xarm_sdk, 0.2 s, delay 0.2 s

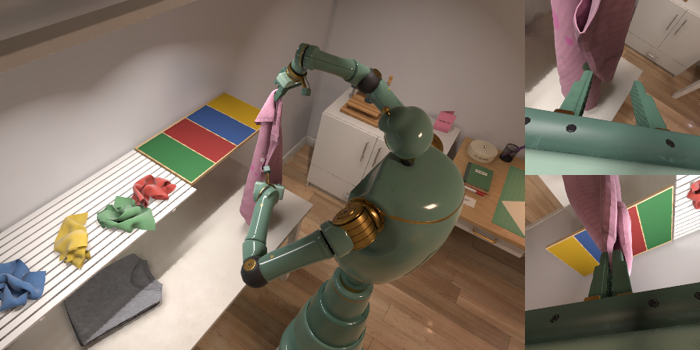R 532 -32 1545, 42 7 -91, 8 99 12, 3. L 435 75 1221, 41 -71 -57, -86 -50 0, 50. Base. Camera -148 933 2302, 42 -57 -70, -75 -65 8
right.set_servo_cartesian([532.2, -31.9, 1545.3, 172.7, 23.9, 172.5])
right.set_gripper_position(21)
left.set_servo_cartesian([435.4, 74.5, 1221.4, -179.8, -55.1, -59.9])
left.set_gripper_position(383)
base.move(0.0, 0.0, 0.0)

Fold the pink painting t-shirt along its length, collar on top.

right.set_servo_cartesian([531.9, -31.9, 1545.6, 176.3, 24.6, 181.0])
right.set_gripper_position(34)
left.set_servo_cartesian([435.4, 74.7, 1221.4, -179.8, -55.1, -59.9])
base.move(-0.1, 0.2, 0.0)
